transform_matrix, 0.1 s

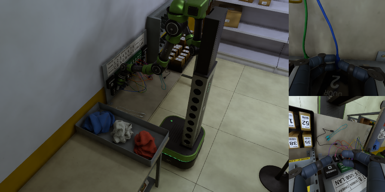R 297 -322 367, 11 46 -88, -24 87 43, 22, tips 0 -20 130, 12 18 131, -12 19 130. L 536 235 74, 11 -17 -98, 14 98 -15, 3, tips 0 11 127, 12 -10 131, -12 -9 131. Base. Camera -441 1606 1490, 35 -66 -67, -88 -48 1
right matrix: -0.964 -0.243 0.106 0.297 -0.168 0.871 0.461 -0.322 -0.204 0.427 -0.881 0.367; gripper: 0.022; thumb: 0.000 -0.020 0.130; index: 0.012 0.018 0.131; middle: -0.012 0.019 0.130
left matrix: -0.984 0.136 0.113 0.536 0.116 0.979 -0.166 0.235 -0.133 -0.150 -0.980 0.074; gripper: 0.003; thumb: 0.000 0.011 0.127; index: 0.012 -0.010 0.131; middle: -0.012 -0.009 0.131
base: 0.000 0.000 0.000

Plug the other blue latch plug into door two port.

right matrix: -0.965 -0.242 0.105 0.298 -0.168 0.872 0.460 -0.322 -0.203 0.426 -0.881 0.367; index: 0.012 0.019 0.131; middle: -0.012 0.019 0.131
left matrix: -0.983 0.136 0.120 0.547 0.115 0.979 -0.167 0.235 -0.140 -0.150 -0.979 0.076; gripper: 0.000; thumb: 0.000 0.003 0.123; index: 0.012 -0.001 0.126; middle: -0.012 0.001 0.126
